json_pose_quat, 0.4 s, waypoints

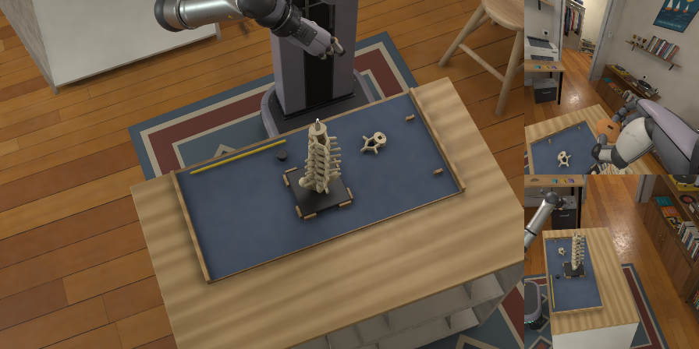R 396 -153 1285, -17 41 -90, 89 45 4, 15, tips 18 20 92, 14 58 92, 5 38 53, -8 36 47. Base. Camera 1182 -480 2475, -43 8 -90, 33 94 -7
{"arm": {"position": [0.396, -0.153, 1.285], "rotation": [0.184, -0.504, -0.833, -0.136], "gripper": 0.015, "thumb": [0.018, 0.020, 0.092], "index": [0.014, 0.058, 0.092], "middle": [0.005, 0.038, 0.053], "ring": [-0.008, 0.036, 0.047]}, "base": [0.000, 0.000, 0.000]}

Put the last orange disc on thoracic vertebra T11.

{"arm": {"position": [0.452, -0.236, 1.255], "rotation": [0.162, -0.697, -0.677, -0.172], "gripper": 0.000, "thumb": [0.018, 0.035, 0.085], "index": [0.016, 0.047, 0.088], "middle": [0.005, 0.038, 0.052], "ring": [-0.008, 0.035, 0.048]}}
